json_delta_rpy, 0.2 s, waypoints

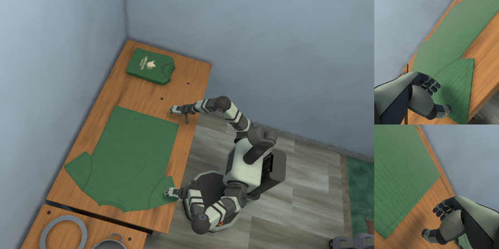R 531 -313 106, 2 -21 -98, 100 -7 4, 41, tips 13 13 104, 18 66 105, 3 66 105, -10 67 102. L 399 221 60, -1 1 -100, -100 0 1, 41, tips 13 -12 105, 18 -66 105, 4 -66 105, -10 -67 102. Base. Camera 472 637 1693, -2 -49 -87, -96 -24 16

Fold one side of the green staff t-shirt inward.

{"right": {"position": {"x": -9.6, "y": 18.5, "z": -32.8}, "rotation": {"roll": 4.9, "pitch": 0.8, "yaw": 1.8}, "thumb": {"thumb_x": 0.1, "thumb_y": -0.1, "thumb_z": -0.1}, "index": {"index_x": 0.0, "index_y": -0.2, "index_z": 0.0}, "middle": {"middle_x": 0.0, "middle_y": -0.1, "middle_z": 0.0}, "ring": {"ring_x": 0.0, "ring_y": 0.1, "ring_z": 0.0}}, "left": {"position": {"x": -1.0, "y": 0.9, "z": -12.2}, "thumb": {"thumb_x": -0.1, "thumb_y": 0.4, "thumb_z": 0.1}, "index": {"index_x": 0.0, "index_y": -0.9, "index_z": 0.3}, "ring": {"ring_x": -0.1, "ring_y": -0.2, "ring_z": 0.0}}}
